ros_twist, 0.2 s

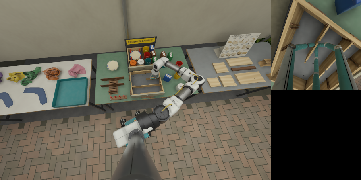R 449 -475 60, 4 -2 -100, -95 31 -4, 7, tips 0 -12 199, 6 6 198, -6 6 198. Base. Camera 44 -36 1082, 32 -15 -93, -44 -90 0

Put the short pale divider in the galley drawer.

twist: {linear: {x: 0.001, y: 0.003, z: 0.017}, angular: {x: 0.00, y: 0.00, z: 0.00}}
gripper: {position: 0.020}
thumb: {thumb_x: 0.000, thumb_y: -0.043, thumb_z: 0.000}
index: {index_x: 0.039, index_y: 0.018, index_z: 0.007}
middle: {middle_x: -0.039, middle_y: 0.018, middle_z: 0.008}
cmd_vel: {linear: {x: 0.000, y: 0.000}, angular: {z: 0.00}}
